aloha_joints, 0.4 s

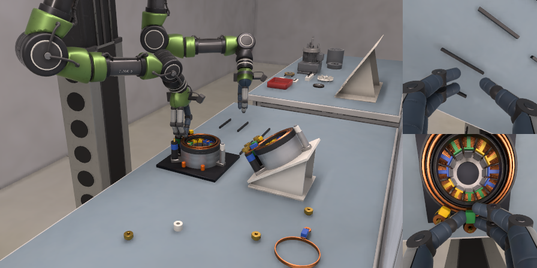R joints -48 -35 119 18 -51 138, 214 -55 896, 9 -8 -99, -17 -98 6, 7, tips 0 -12 146, 12 12 145, -12 11 147. L joints 22 -14 105 40 -96 83, 362 258 892, 0 0 -100, 22 -98 0, 26, tips 0 22 146, 12 -21 147, -12 -21 147. Torso joints 782. Base. Camera 548 -1153 1365, -22 90 -38, 97 24 0
[0.384, -0.249, 1.826, 0.695, -1.682, 1.448, 0.20, 0.000, 0.022, 0.146, 0.012, -0.021, 0.147, -0.012, -0.021, 0.147, -0.846, -0.611, 2.076, 0.320, -0.889, 2.415, 0.05, 0.000, -0.012, 0.146, 0.012, 0.012, 0.145, -0.012, 0.011, 0.147, 0.782, 0.000, 0.000, 0.000]

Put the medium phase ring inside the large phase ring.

[0.384, -0.249, 1.826, 0.695, -1.682, 1.449, 0.20, 0.000, 0.022, 0.146, 0.012, -0.021, 0.147, -0.012, -0.021, 0.147, -0.847, -0.611, 2.076, 0.318, -0.889, 2.417, 0.07, 0.000, -0.014, 0.145, 0.012, 0.013, 0.145, -0.012, 0.013, 0.147, 0.782, 0.000, 0.000, 0.000]
